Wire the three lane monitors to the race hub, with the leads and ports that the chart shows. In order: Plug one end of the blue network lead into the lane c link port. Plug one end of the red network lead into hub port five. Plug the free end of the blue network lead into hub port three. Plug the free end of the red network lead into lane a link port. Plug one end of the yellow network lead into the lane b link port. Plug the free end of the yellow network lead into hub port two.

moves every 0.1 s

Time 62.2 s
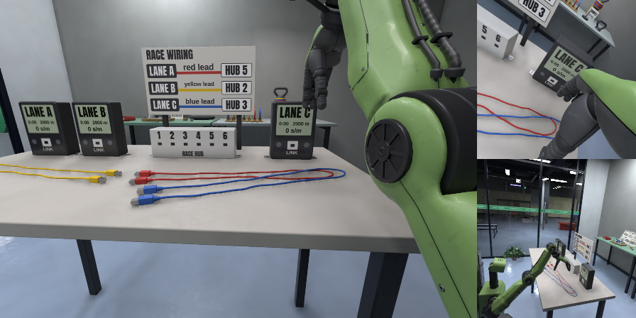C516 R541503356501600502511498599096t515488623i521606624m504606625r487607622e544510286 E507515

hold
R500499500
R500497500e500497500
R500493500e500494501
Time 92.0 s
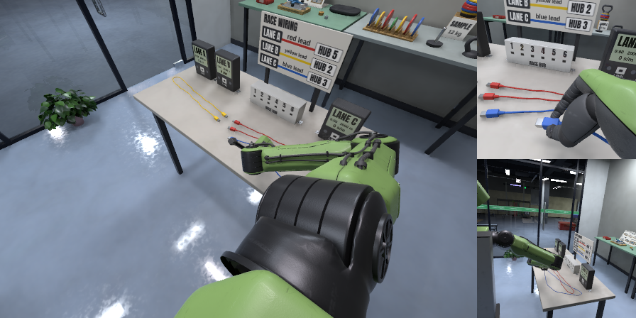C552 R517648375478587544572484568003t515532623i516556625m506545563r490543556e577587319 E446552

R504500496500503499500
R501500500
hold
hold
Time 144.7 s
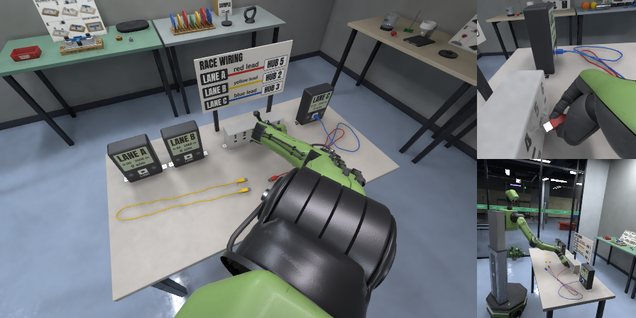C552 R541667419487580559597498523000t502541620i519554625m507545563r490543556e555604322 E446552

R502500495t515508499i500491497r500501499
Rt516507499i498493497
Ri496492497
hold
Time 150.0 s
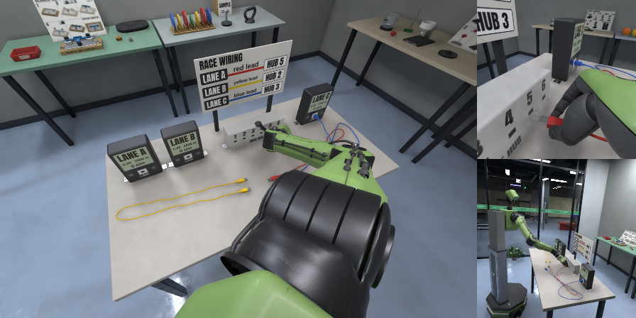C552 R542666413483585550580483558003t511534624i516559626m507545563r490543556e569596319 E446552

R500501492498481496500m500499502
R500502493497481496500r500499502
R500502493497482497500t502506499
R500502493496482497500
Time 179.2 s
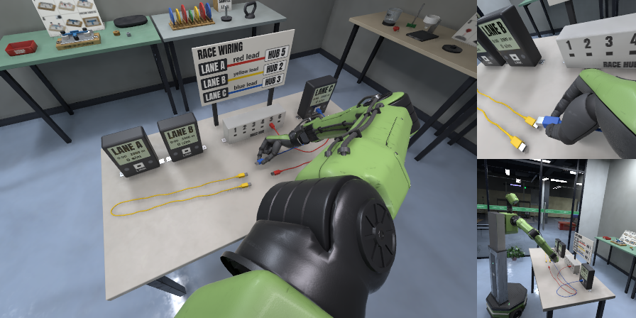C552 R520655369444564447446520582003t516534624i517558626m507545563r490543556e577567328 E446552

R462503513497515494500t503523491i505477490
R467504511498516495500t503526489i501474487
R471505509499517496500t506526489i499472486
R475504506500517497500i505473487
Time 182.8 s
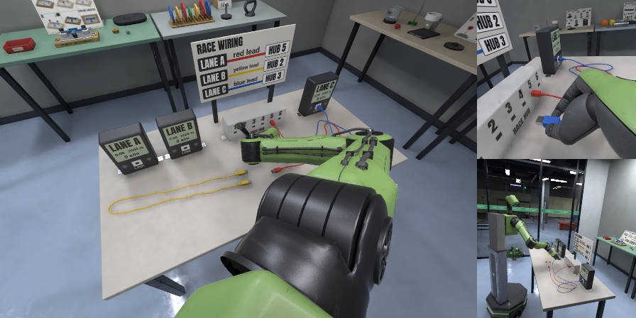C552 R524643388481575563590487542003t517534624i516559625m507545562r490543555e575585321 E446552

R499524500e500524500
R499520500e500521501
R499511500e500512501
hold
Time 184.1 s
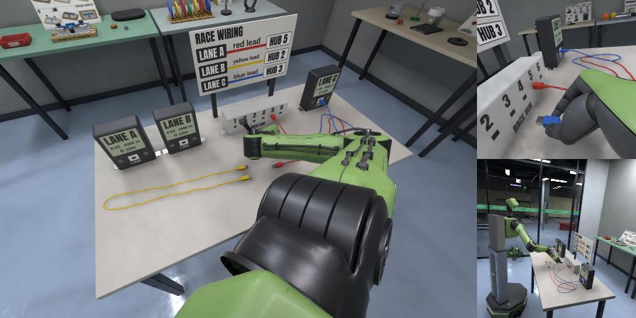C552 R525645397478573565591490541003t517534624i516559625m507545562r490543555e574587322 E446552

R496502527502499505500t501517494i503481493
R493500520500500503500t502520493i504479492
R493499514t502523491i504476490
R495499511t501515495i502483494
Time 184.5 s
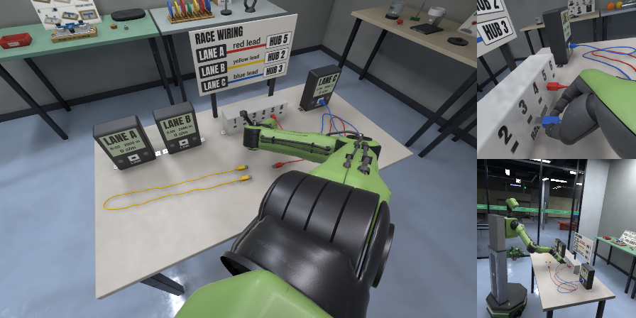C552 R523645406474571566591495541002t516534624i520558626m507545562r490543555e570592322 E446552

R498499506t501511497i498487495
R499499502t503512497
hold
Rt503513496
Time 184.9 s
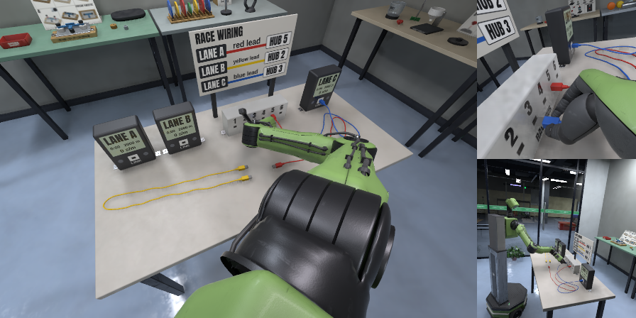C552 R522645408474571566591495541003t516533624i516558625m507545562r490543555e568593322 E446552

hold
hold
R499500500499502499500
R498499501498504499500
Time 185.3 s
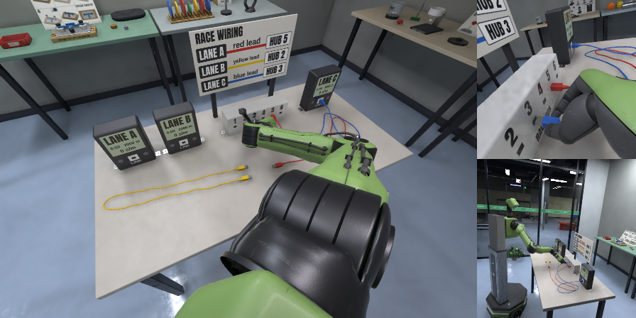C552 R522645408475571565591495541003t517533624i516558625m507545562r490543555e568593322 E446552

R497499502
R497499503
R498499504499501500500
R498499504
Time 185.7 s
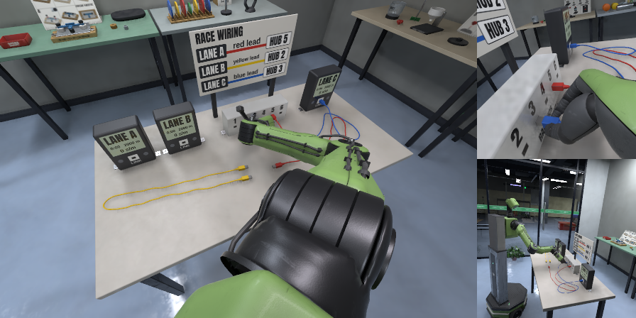C552 R521645409477573565592495538003t517533624i516558625m507545562r490543555e565596323 E446552

hold
Rt501514496
R500500501t501517494i503483493
Rt502520493i504480492
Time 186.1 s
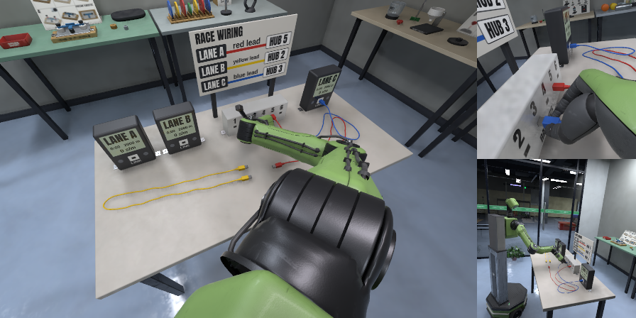C552 R521645409478573565593495537003t516534624i516558625m507545562r490543555e564596323 E446552

Rt502522491i504478490
Rt503526489i504475488
R499500501t503527489i502472486
R499500502t503526489
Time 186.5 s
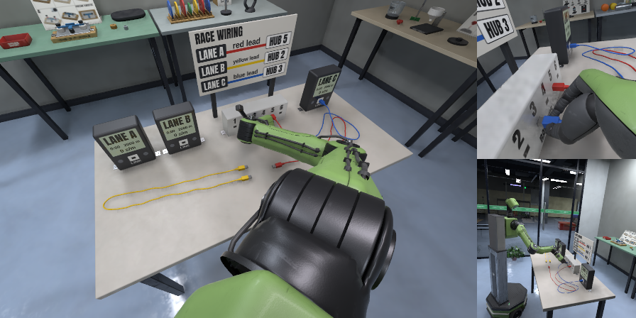C552 R521645409478573565593495537002t516534624i517558626m507545562r490543555e564597323 E446552

R498500503500499500500i504473487
R497500505
R495500506499499500500
R494500507
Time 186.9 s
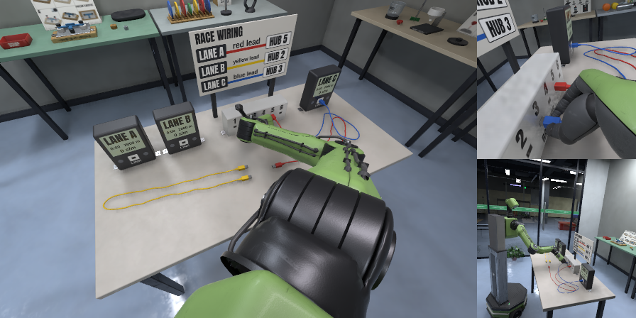C552 R520645411478574564592495538002t515535624i516558625m507545562r490543555e563597323 E446552

R494499508
R494499508
R495500507500499501500
hold
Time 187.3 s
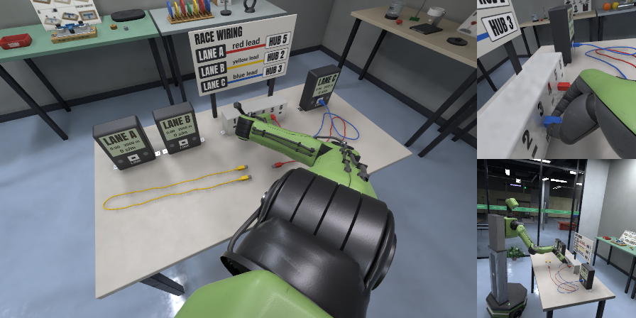C552 R519645412478574563592496538002t515535624i516559625m507545562r490543555e561598324 E446552

Rt506525489
hold
Rt506522491i505476489
R498500502t506517494i504479492
R499500500501500500500t505514495i503482493
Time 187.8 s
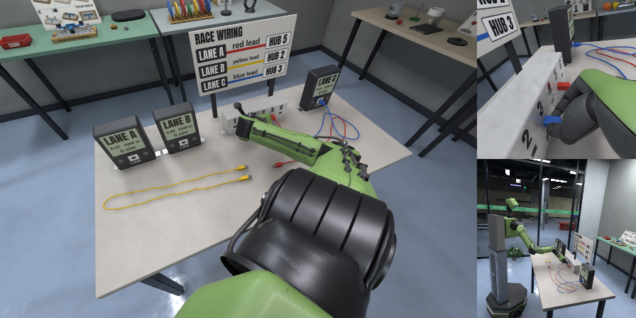C552 R519645412477574564592496538002t516535624i517559626m507545562r490543555e561598324 E446552

R500500499t504512496i502484494
R501499499t503511497i501485495
R502500497t503510497i502487495
R502500496501500500500t503510497i502488496
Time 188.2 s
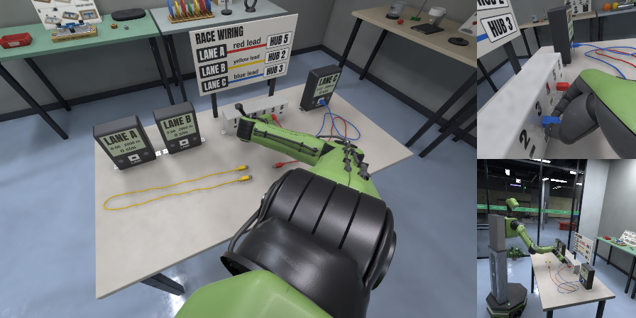C552 R520645411478573564592495538003t518534624i516558625m507545562r490543555e563597323 E446552

Rt502510497
R501500497
Ri501489497
Rt500510497i501490497
Rt500507498i501493498
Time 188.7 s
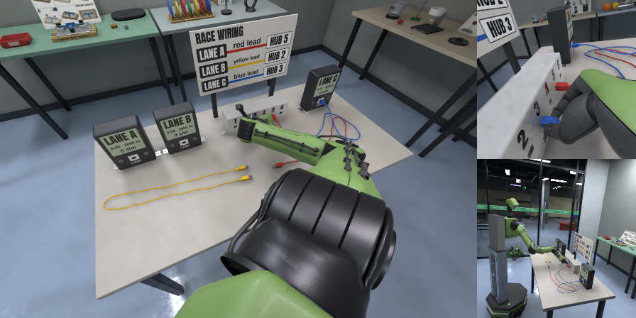C552 R521645410477573565592495538004t518533625i516558626m507545562r490543555e564597323 E446552

Rt500502499i500499499
R500499498t500499500i500501500
Rt500498500i500503500
Rt500497500i500504500
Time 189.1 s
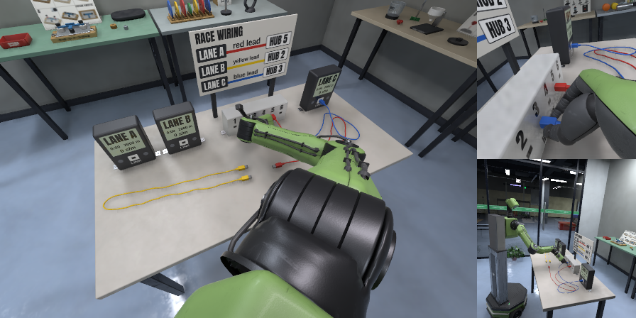C552 R520645410478573565593495538007t518531625i516560626m507545562r490543555e564597323 E446552

Rt500495500i500506500m500500501r500499501
Rt498492500i499510500m500499505r500499505
Rm500497506r500498508
Rt497496500m499499508r500498508
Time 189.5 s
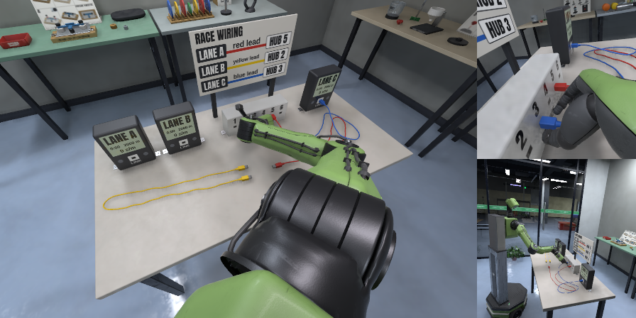C552 R520645410478573565593495538018t517523625i515570626m507543567r490541561e564597323 E446552

Rm499500506r500499505
Rm499501505r500499503
Rm500500502
Rm500500502
hold
R500499499
R502497495501500499500
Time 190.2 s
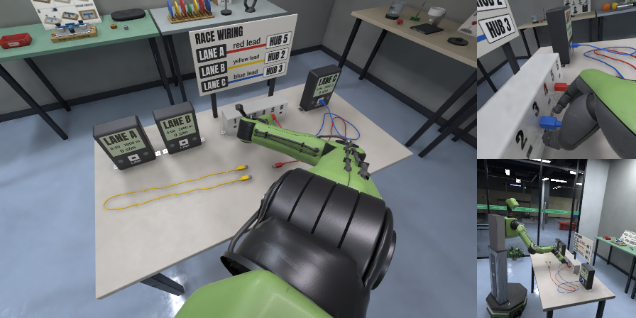C552 R520645410478573565593495538020t515522625i515571626m506543573r490540566e564597323 E446552

R504495491502500499500
R505493489502501499500
R505491487502500497500
R505489483501498494500
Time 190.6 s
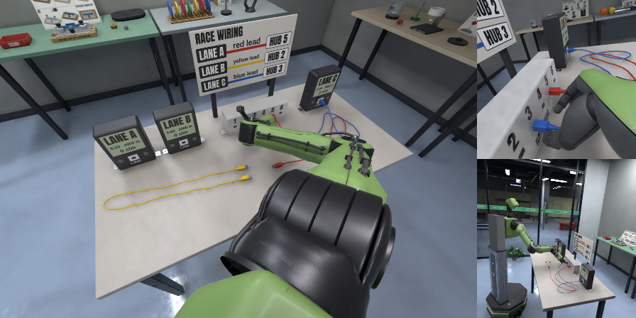C552 R523642406480572567593492537020t515522625i515571626m506543573r490540566e568593323 E446552

R505486478501496491500
R503484472500495488500
R501483467499493487500
R497485464498491488500
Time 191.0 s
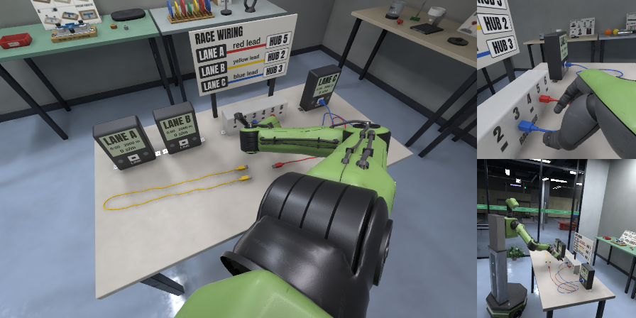C552 R525636395486574566587478544020t515522625i515571626m506543574r490540566e573583325 E446552

R493488465498490490500
R492492469497491492500
R493495476497493495500
R495498487
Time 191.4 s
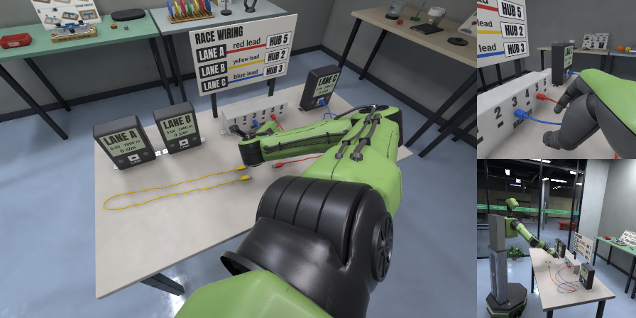C552 R522632382487577562578469555020t515522625i515571626m506543574r490540566e575574327 E446552

R498500496499499499500
hold
hold
B499500501
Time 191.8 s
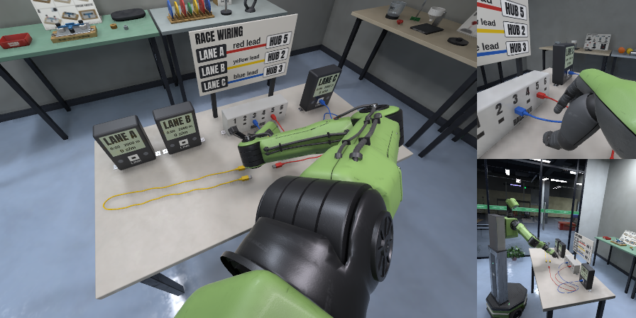C552 R522632381487578561577469556020t515522625i515571626m506543574r490540566e575574327 E446552

B496500506
B490500515
B484500525
R500499499 B477499534
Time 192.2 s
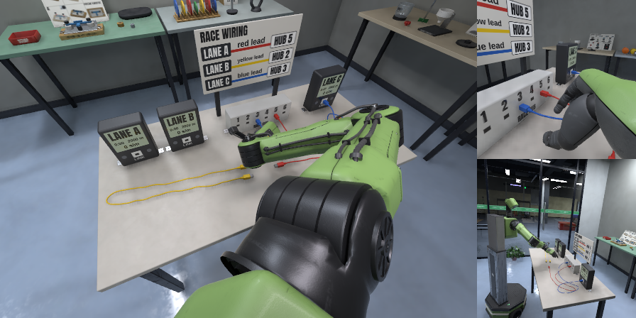C552 R522632381487578561577469556020t515522625i515571626m506543574r490540566e576574327 E446552

R499499499500499500500 B471499543
B466498551
B461498558
B456497565
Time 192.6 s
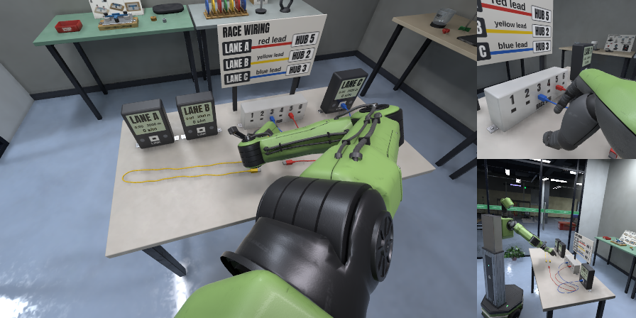C552 R522632381486578561577469556020t515522625i515571626m506543574r490540566e576574327 E446552

B452497570
B449496576
B446496579
R499500500 B444496583
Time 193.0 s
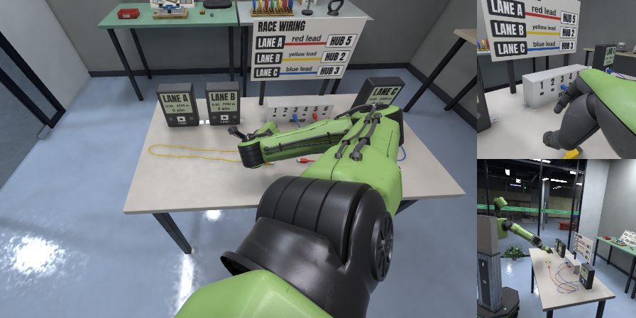C552 R522632381486578561577469556020t515522625i515571626m506543574r490540566e576574327 E446552

B443496584
B442495586
B442495586
B444495583
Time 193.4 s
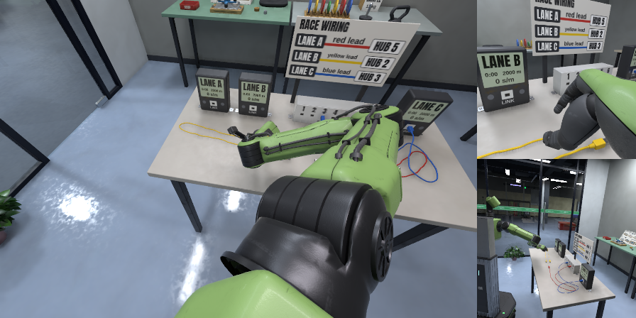C552 R521632381486578561577469556020t515522625i515571626m506543574r490540566e575574327 E446552

B446496579
B448496576
B451496572
B454497568
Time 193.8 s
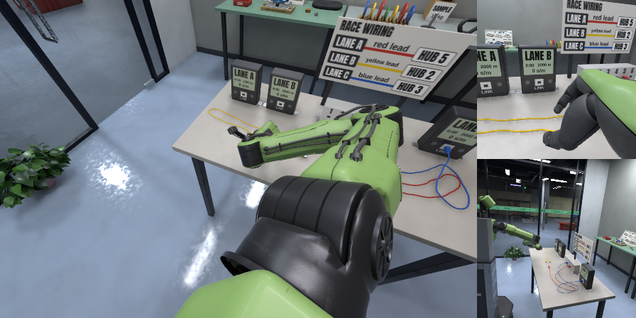C552 R521632381486578561577469556020t515522625i515571626m506543574r490540566e575574327 E446552

B459497559
B464498552
R500500501 B470498544
R500501501 B475498536
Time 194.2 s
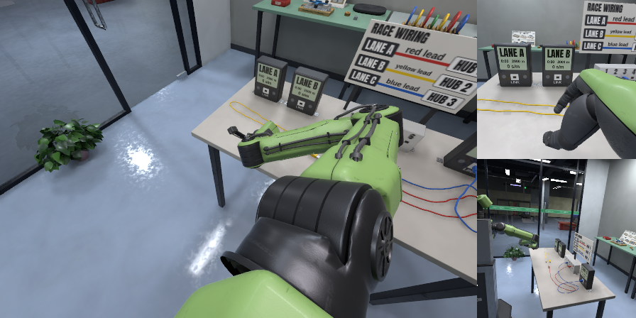C552 R521632381486578561577469556020t515522625i515571626m506543574r490540566e575574327 E446552

B481499528
B488499517
R501500500 B494499508
B495499503
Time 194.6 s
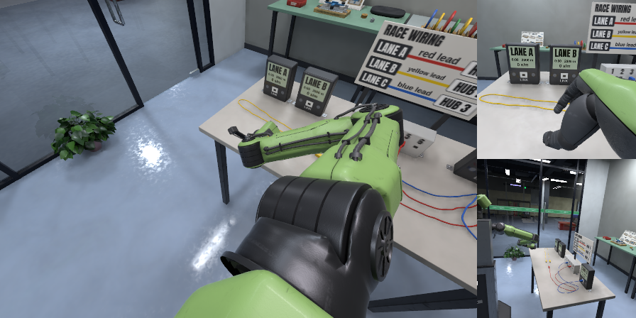C552 R522632382486578561577469556020t515522625i515571626m506543574r490540566e575574328 E446552

B489499500
B478499498
B467499493
B458500488
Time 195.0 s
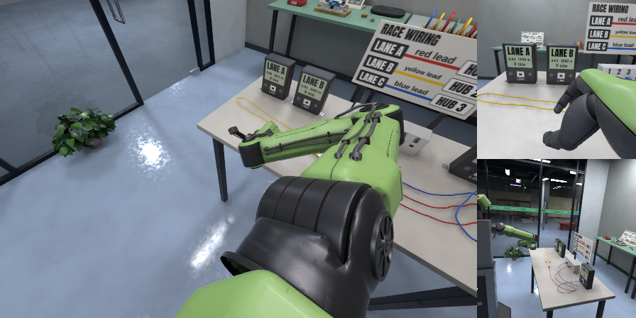C552 R522632381487578561577469556020t515522625i515571626m506543574r490540566e576573327 E446552

B450500484
B443501483
B436501483
B432501483
